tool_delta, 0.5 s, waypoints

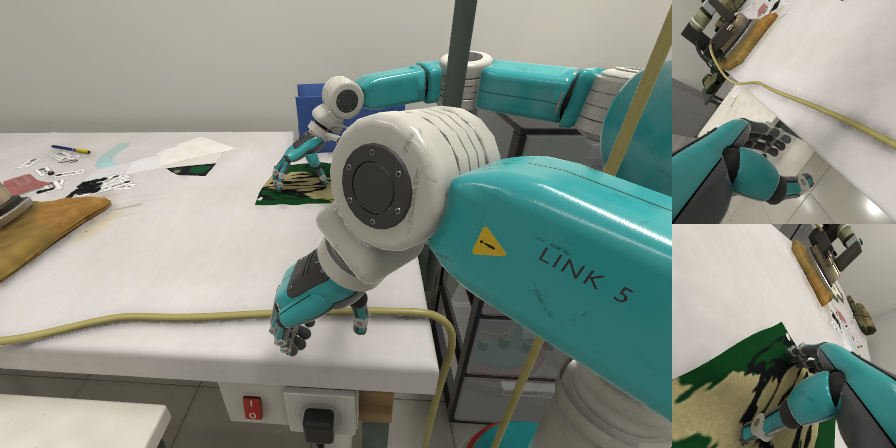R -69 265 567, 1 100 -4, -98 0 -17, 63, tips 10 -10 80, 14 71 81, 2 72 82, -9 72 79, -18 71 66. L -10 216 198, 20 97 13, 96 -17 -24, 34, tips 10 -9 82, 14 -52 83, 3 -53 83, -8 -54 80, -19 -54 72. Camera 1058, -2 52 85, 100 3 0

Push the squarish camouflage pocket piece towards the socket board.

R498499500t500500500m500501500l500500500 L499501499500500500501t500500500i500500500m500500500r500500500
